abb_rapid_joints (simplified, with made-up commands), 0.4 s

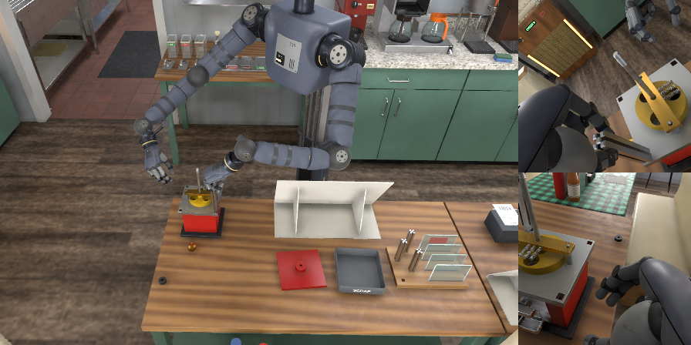R joints 45 22 -45 39 98 -63 -47, 591 -154 952, -34 39 -85, 72 69 2, 41, tips 15 19 124, 24 75 125, 6 75 125, -10 40 66, -21 39 60. L joints 29 27 -38 96 41 -63 -5, 555 102 1032, 4 -2 -100, -74 67 -4, 0, tips 14 -37 124, 19 -58 124, 7 -45 63, -10 -43 56, -22 -42 51. Torso joints 928. Base. Camera 1126 972 2000, -51 -56 -65, -75 66 1
T_ROB_R: MoveAbsJ [45.2,21.8,-45.3,38.6,98.1,-63.2,-47.0], v10, fine, tool0;
T_ROB_R: g_MoveTo 40.9;
T_ROB_R: Set_thumb [15.2,18.9,124.5];
T_ROB_R: Set_index [24.0,74.8,125.3];
T_ROB_R: Set_middle [6.1,74.8,125.3];
T_ROB_R: Set_ring [-9.6,40.0,65.8];
T_ROB_R: Set_little [-21.4,38.7,59.8];
T_ROB_L: MoveAbsJ [28.9,27.0,-38.5,95.7,41.2,-62.6,-5.2], v10, fine, tool0;
T_ROB_L: g_MoveTo 0.0;
T_ROB_L: Set_thumb [13.8,-37.0,123.6];
T_ROB_L: Set_index [19.2,-58.2,124.5];
T_ROB_L: Set_middle [6.7,-44.9,62.8];
T_ROB_L: Set_ring [-10.1,-42.8,55.6];
T_ROB_L: Set_little [-21.8,-41.6,50.9];
Set_torso [928.1];
Set_base [0.0,0.0,0.0];

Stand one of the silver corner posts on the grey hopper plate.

T_ROB_R: MoveAbsJ [45.2,21.7,-45.3,38.5,98.1,-63.2,-47.0], v10, fine, tool0;
T_ROB_R: g_MoveTo 41.0;
T_ROB_R: Set_thumb [15.2,18.5,124.4];
T_ROB_R: Set_index [24.0,75.3,125.3];
T_ROB_R: Set_middle [6.1,75.3,125.3];
T_ROB_R: Set_ring [-9.6,39.9,65.8];
T_ROB_R: Set_little [-21.3,38.6,59.8];
T_ROB_L: MoveAbsJ [28.9,27.1,-38.9,96.3,40.5,-62.2,-5.8], v10, fine, tool0;
T_ROB_L: Set_thumb [17.4,-44.9,121.1];
T_ROB_L: Set_index [16.7,-51.8,122.4];
T_ROB_L: Set_middle [6.7,-44.9,62.9];
T_ROB_L: Set_ring [-10.6,-42.4,55.9];
T_ROB_L: Set_little [-21.4,-41.4,51.2];
